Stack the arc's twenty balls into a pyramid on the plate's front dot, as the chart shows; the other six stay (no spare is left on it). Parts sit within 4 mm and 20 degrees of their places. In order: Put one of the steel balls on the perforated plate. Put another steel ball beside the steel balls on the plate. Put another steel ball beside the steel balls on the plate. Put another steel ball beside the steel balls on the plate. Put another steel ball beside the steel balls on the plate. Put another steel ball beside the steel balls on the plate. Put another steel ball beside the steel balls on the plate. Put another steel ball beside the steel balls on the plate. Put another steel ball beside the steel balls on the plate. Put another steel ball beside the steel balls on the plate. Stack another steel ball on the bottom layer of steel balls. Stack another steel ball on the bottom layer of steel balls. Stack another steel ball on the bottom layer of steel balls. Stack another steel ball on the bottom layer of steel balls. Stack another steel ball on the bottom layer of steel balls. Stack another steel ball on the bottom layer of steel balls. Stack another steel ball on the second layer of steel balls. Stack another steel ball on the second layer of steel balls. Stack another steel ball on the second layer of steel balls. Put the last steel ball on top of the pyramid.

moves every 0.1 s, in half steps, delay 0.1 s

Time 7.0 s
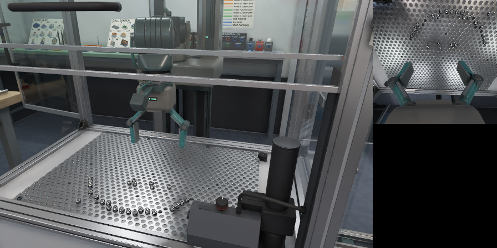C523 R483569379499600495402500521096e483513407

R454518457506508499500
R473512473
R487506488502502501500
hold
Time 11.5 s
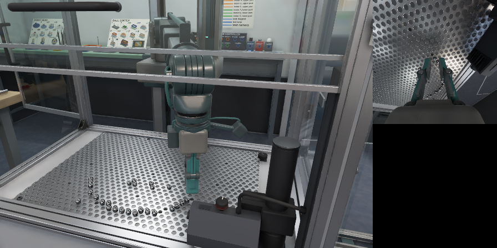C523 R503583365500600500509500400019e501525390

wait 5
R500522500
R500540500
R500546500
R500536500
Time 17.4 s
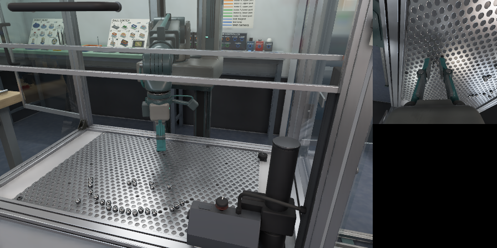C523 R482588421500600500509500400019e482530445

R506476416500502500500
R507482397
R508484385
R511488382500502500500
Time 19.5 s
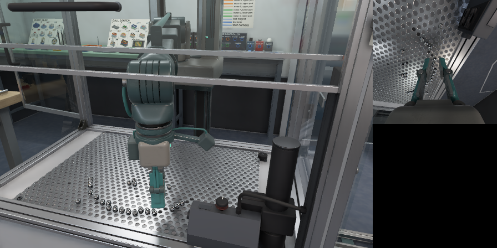C523 R487585355500600500505500400019e486526380

R500536500
R500522500
R500514500
hold
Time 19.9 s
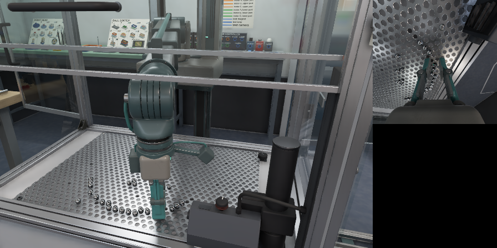C523 R487591355500600500505500400019e486532380

hold
R500500500500502500490
hold
hold
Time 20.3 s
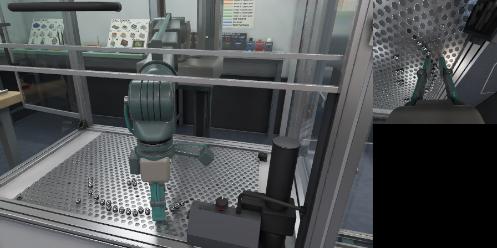C523 R487591355500600500504500400019e486533380

hold
hold
hold
R500498500
R500484500
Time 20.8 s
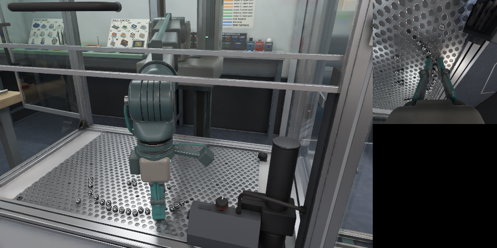C523 R487591355500600500504500400011e486533380

R499468504
R499464526
R499470553
R498480582
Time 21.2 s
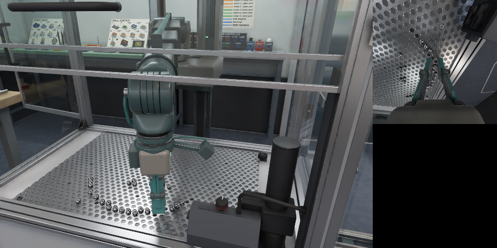C523 R487587356500600500504500400011e486529381

R498486602
R499492612
R498494616
R498498616
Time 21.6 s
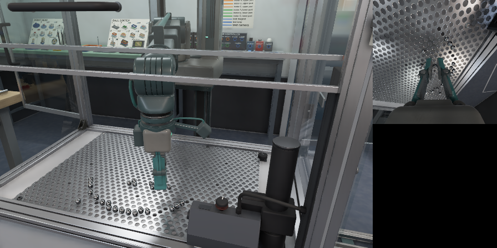C523 R487585372500600500504500400011e486527397

R496500615
R496502615
R496502615
R498504616
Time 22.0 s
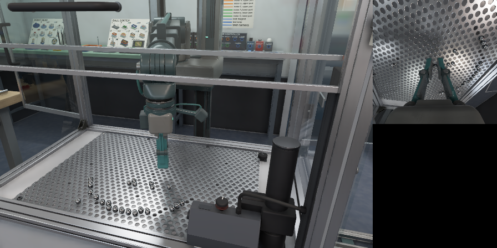C523 R486584392500600500504500400011e485526417

R497506614
R498510602
R498512582
R499512556
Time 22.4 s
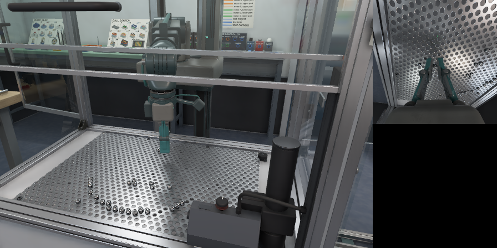C523 R486585412500600500504500400011e485527437

R500510534
R500506517
R500504507
hold
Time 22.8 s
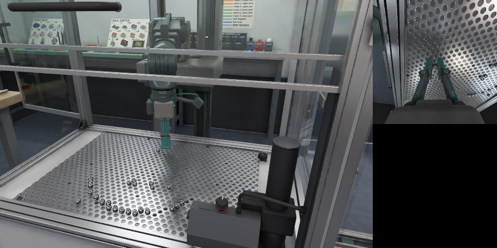C523 R486587419500600500504500400011e485528444

hold
hold
R500510500
R500518500
R500522500
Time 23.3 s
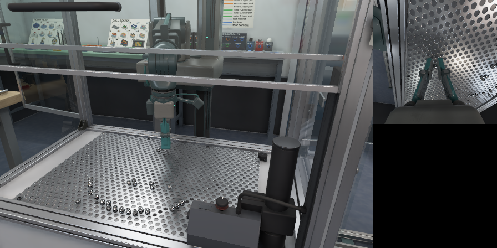C523 R486588420500600500504500400011e485529445

R500516500
R500512500
R500508500500500500508
hold
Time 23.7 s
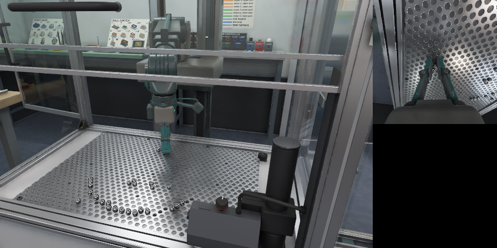C523 R486591420500600500504500400011e485531445

hold
hold
R500498500
R500482500
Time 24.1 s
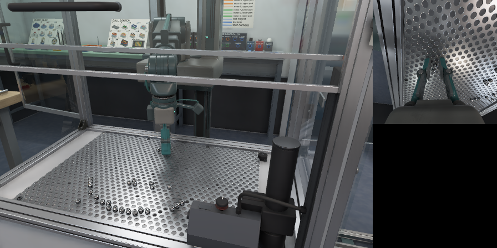C523 R486591420500600500504500400019e485532444

R501468496
R499462474500510500500
R498468447500522500500
R496476416500534500500
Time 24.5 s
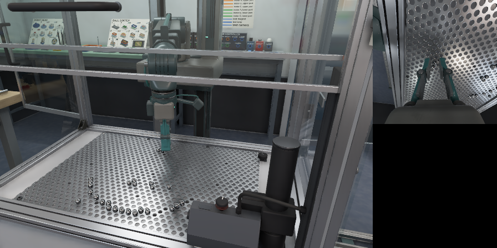C523 R486587419500600500502500400019e485528444

R496482396500542500500
R497486384500546500500
R494488380500548500500
R494490380500550500500
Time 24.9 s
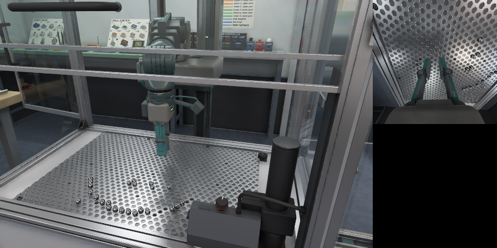C523 R485583403500600500480500402019e484525427

R493492382500550500500
R495494383500548500500
R496496382500548500500
R496498382499548502500
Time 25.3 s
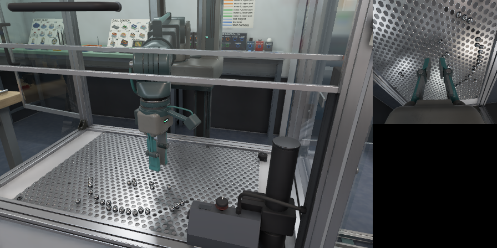C523 R484582382500600500452501412019e483524407

R494500385499548502500
R493504399499542502500
R495506418498534499500
R497508442498524499500
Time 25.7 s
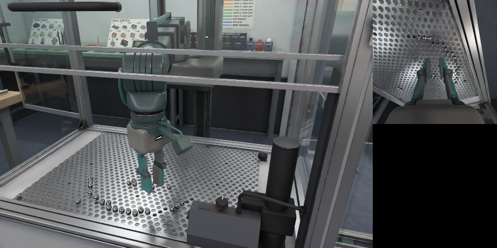C523 R483582362500600500429500429019e483524387

R498508464498516499500
R500506483
hold
hold
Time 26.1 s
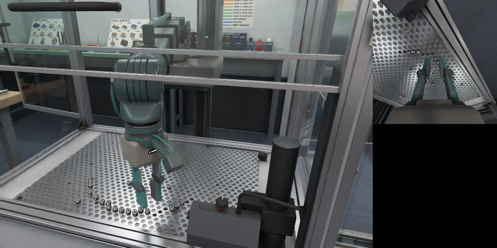C523 R482583354500600500421500438019e482525379

R500500500
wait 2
R500520500
R500538500
R500546500
R500536500
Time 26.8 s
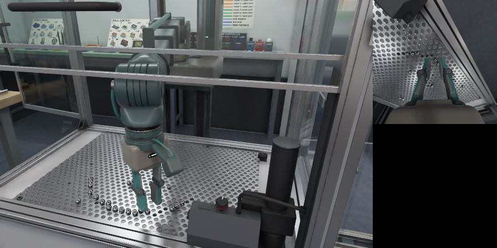C523 R482586354500600500421500438019e482528379

R500524500
R500514500
hold
R500502500
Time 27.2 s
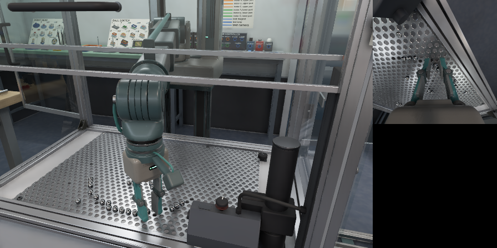C523 R482591354500600500421500438019e482532379

R500500500500500500490
hold
hold
hold
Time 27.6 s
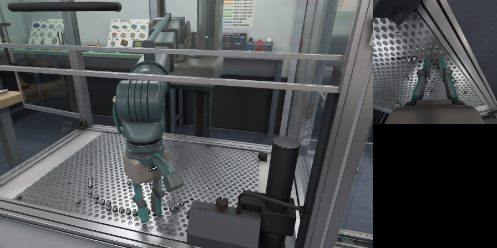C523 R482591354500600500421500438014e482533379

hold
hold
R500498500
R500482500
R499468504500502500500
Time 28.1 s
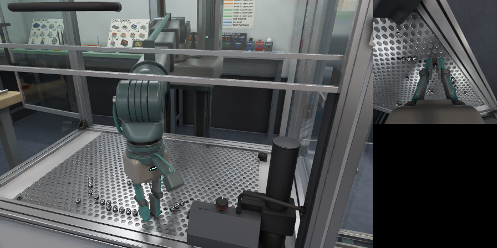C523 R482591354500600500421500438011e482533379

R500464524500510500500
R498470550500522500500
R497480576500534500500
R496486595500542500500
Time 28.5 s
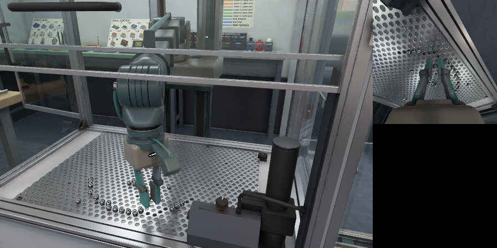C523 R482586359500600500417500444011e482528383

R494492604502546501500
R495496607502548501500
R495498610500548500500
R495500610500550500500
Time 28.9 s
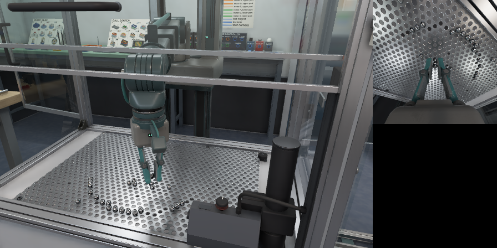C523 R482584377500600500405500469011e482526400

R495500610501550498500
R495502610501548498500
R495506610500548500500
R495508610500548500500
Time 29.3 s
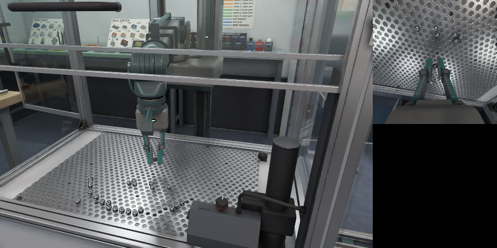C523 R481584396500600500400500498011e481526419

R496510595502542501500
R496510578502534501500
R496512554502524501500
R498510533500516500500
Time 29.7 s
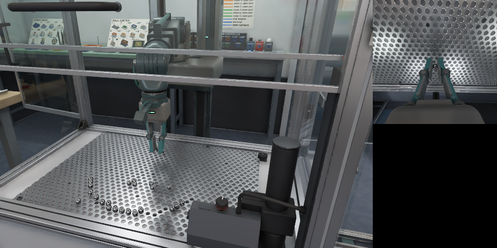C523 R480586412500600500403500522011e481527436

R500508517
hold
hold
hold
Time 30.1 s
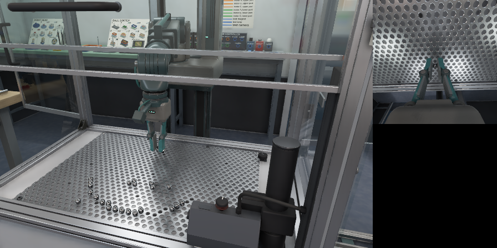C523 R480587415500600500404500527011e480529440

R500510500
R500518500
R500522500
R500516500
R500512500
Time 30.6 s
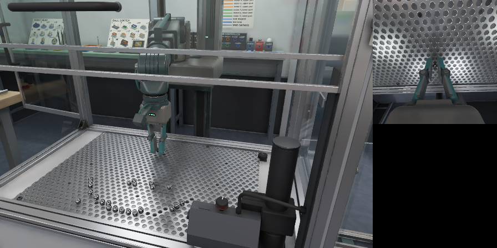C523 R480590415500600500404500527011e480530440

R500508500500500500508
hold
hold
hold
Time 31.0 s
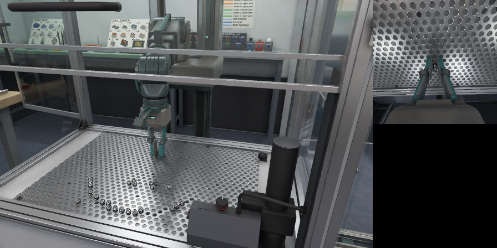C523 R480591415500600500404500527012e480532440

R500498500
R500482500
R501468496
R505462472
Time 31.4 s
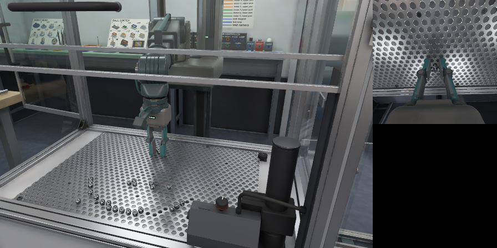C523 R480591415500600500404500527019e480531440

R512466442500498500500
R520474411
R525480390500496500500
R527484379
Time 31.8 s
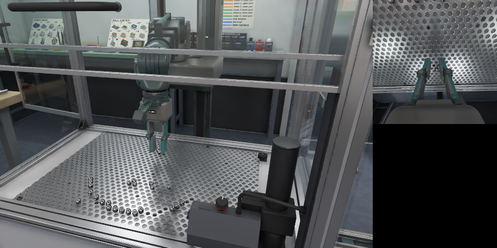C523 R482585407500600500404500527019e482526432

R528486375500496500500
R528490375
R526494374500496500500
R527496372
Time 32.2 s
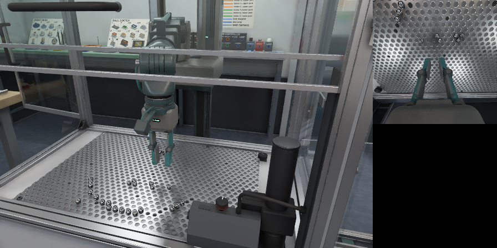C523 R486582386500600500403500525019e486524411

R527500377
R525502390498498499500
R520506411
R514508439498498499500
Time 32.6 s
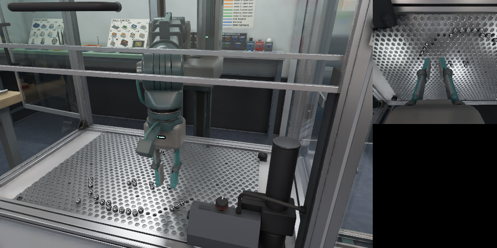C523 R491582365500600500403500523019e490524389

R510508463500498500500
R504506483
R500504493
hold
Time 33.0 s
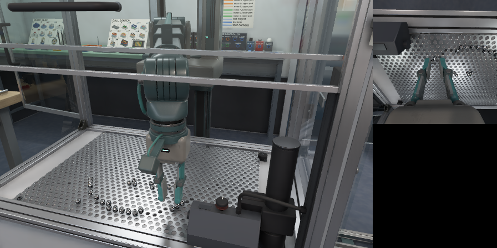C523 R493583356500600500402500522019e491525381

hold
R500500500
hold
R500510500
R500530500
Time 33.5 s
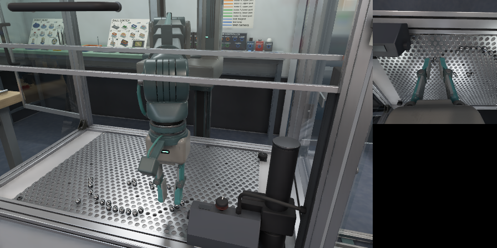C523 R493583356500600500402500522019e491526381

R500542500
R500542500
R500528500
R500518500
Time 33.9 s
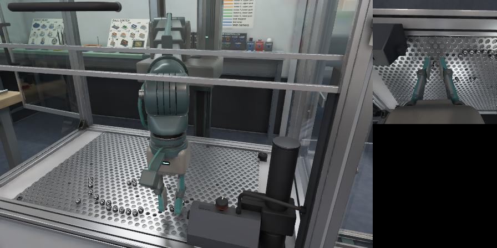C523 R493590356500600500402500522019e491530381

R500510500
hold
hold
R500500500500500500490
hold
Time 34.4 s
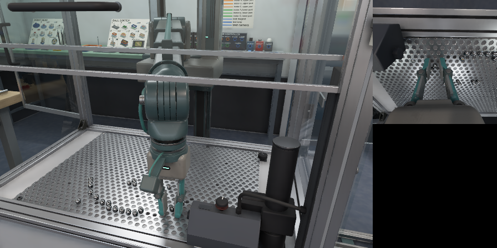C523 R493591356500600500402500522019e491533381

hold
hold
hold
hold
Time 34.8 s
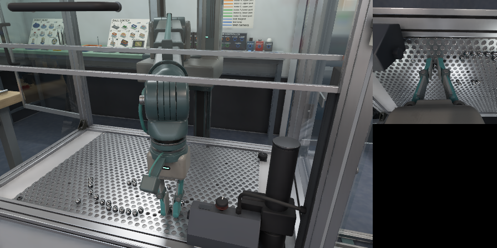C523 R493591356500600500402500522011e491533381

R500490500
R500474500
R497464515500494500500
R495466541500484500500
R490474572500472500500
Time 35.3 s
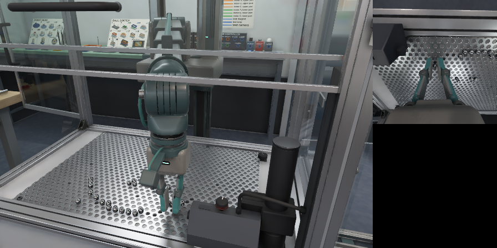C523 R493588356500600500402500521011e491530381

R488482600500462500500
R486488616500456500500
R486494623500454500500
R485498624500452500500
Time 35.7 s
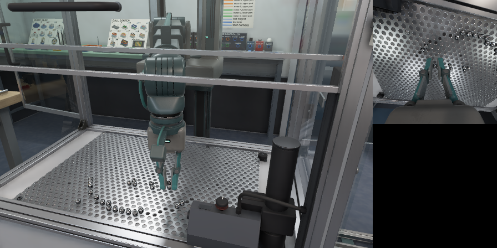C523 R491584371500600500400500501011e490526396

R485502624500452500500
R485504624500452500500
R485506624500452500500
R485508614502456501500
